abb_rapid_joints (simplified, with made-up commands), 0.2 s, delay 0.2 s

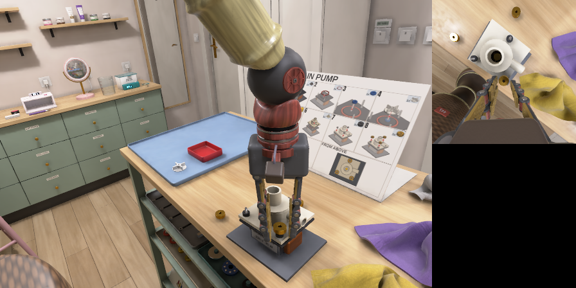R joints 14 10 34 100 0 35 -53, 526 -122 101, 1 0 -100, 63 -78 1, 32. Torso joints 255. Camera 209 -385 466, 54 73 -42, 77 -63 -11
MoveAbsJ [14.1,9.9,34.0,99.6,0.5,35.4,-53.3], v10, fine, tool0;
g_MoveTo 31.5;
Set_torso [255.0];

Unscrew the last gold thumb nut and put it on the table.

MoveAbsJ [13.8,10.0,34.0,99.7,0.2,35.8,-37.8], v10, fine, tool0;
g_MoveTo 17.6;
